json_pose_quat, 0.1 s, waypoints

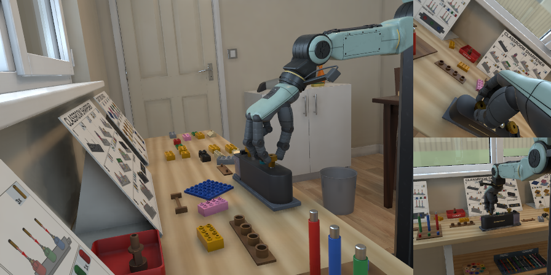R 505 -49 113, 0 0 -100, 97 -23 0, 17, tips 20 38 148, 31 73 150, 9 75 149, -14 52 67. Base. Camera 955 542 325, -42 -88 -21, -89 45 -9
{"arm": {"position": [0.505, -0.049, 0.113], "rotation": [0.001, -0.785, -0.619, 0.000], "gripper": 0.017, "thumb": [0.020, 0.038, 0.148], "index": [0.031, 0.073, 0.150], "middle": [0.009, 0.075, 0.149], "ring": [-0.014, 0.052, 0.067]}, "base": [0.000, 0.000, 0.000]}

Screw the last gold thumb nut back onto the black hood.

{"arm": {"position": [0.505, -0.050, 0.113], "rotation": [0.001, -0.840, -0.542, -0.001], "gripper": 0.003, "thumb": [0.022, 0.061, 0.140], "index": [0.029, 0.062, 0.146], "middle": [0.008, 0.064, 0.145]}}
